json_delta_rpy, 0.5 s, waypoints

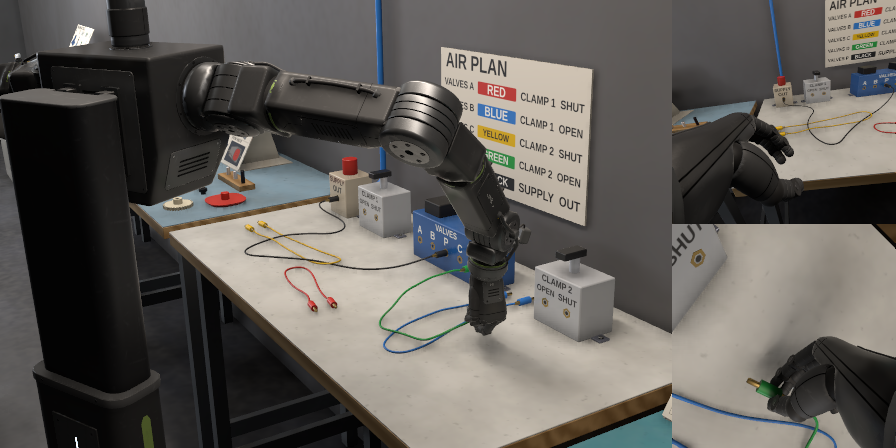R 339 -482 48, 42 61 -67, -39 -55 -74, 7, tips 12 28 105, 20 48 106, 5 47 105, -8 36 47, -18 35 43. L 362 378 152, 4 -59 -81, -97 17 -17, 24, tips 13 -21 104, 20 -58 105, 6 -58 105, -8 -34 55, -18 -33 50. Base. Camera -903 -1084 688, 77 56 -32, 57 -82 -5

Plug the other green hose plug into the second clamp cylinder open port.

{"right": {"position": {"x": 39.1, "y": -36.2, "z": -0.7}, "rotation": {"roll": 7.0, "pitch": -1.3, "yaw": -2.1}, "grip": 0.00, "thumb": {"thumb_x": 2.9, "thumb_y": 16.7, "thumb_z": -5.6}, "index": {"index_x": -2.0, "index_y": -10.3, "index_z": -4.0}, "middle": {"middle_x": -0.5, "middle_y": -5.6, "middle_z": -2.7}, "ring": {"ring_x": -0.1, "ring_y": 0.1, "ring_z": -0.2}, "little": {"little_x": 0.3, "little_y": 0.0, "little_z": 0.0}}, "left": {"position": {"x": 0.2, "y": -0.2, "z": -0.1}, "thumb": {"thumb_x": 0.1, "thumb_y": 0.2, "thumb_z": 0.0}, "middle": {"middle_x": -0.1, "middle_y": -0.7, "middle_z": 0.1}, "ring": {"ring_x": 0.0, "ring_y": -0.1, "ring_z": -0.5}, "little": {"little_x": 0.0, "little_y": -0.2, "little_z": -0.3}}}
